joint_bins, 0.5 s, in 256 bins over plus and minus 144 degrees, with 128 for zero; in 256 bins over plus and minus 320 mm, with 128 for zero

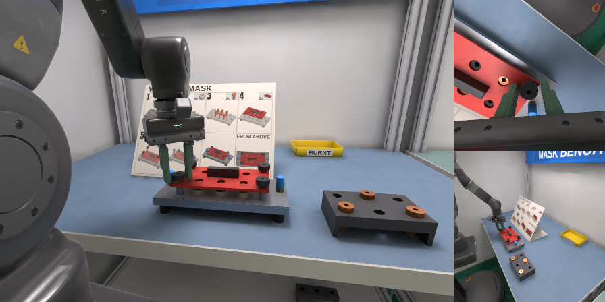R joints -14 27 115 0 38 149, 396 16 85, -1 0 -100, -71 71 0, 35. Torso joints 477. Base. Camera -9 -212 265, 92 28 -28, 28 -96 -2

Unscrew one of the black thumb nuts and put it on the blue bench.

128 128 128 127 128 133 1 128 128 128 128
